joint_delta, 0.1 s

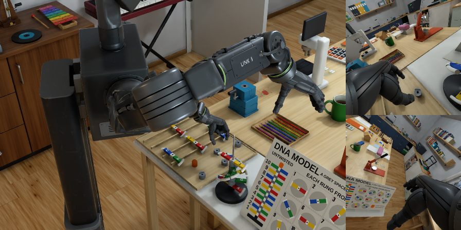R joints -7 126 25 120 102 -56 48, 461 -274 608, 0 0 -100, 100 0 0, 81, tips 13 -10 103, 18 89 104, 3 89 105, -11 90 102, -24 88 86. L joints -13 34 -19 107 7 -45 59, 418 228 123, 10 -31 -95, -95 -32 0, 28, tips 13 -11 105, 13 -67 106, 5 -37 62, -8 -34 56, -18 -33 49. Torso joints 900. Base. Camera 28 -1148 1266, 12 80 -58, 98 -18 -4

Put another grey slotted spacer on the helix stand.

R499501500500500500500500 L545558444339609669425501t500500500m500500500r500500499l500500500 B500500500
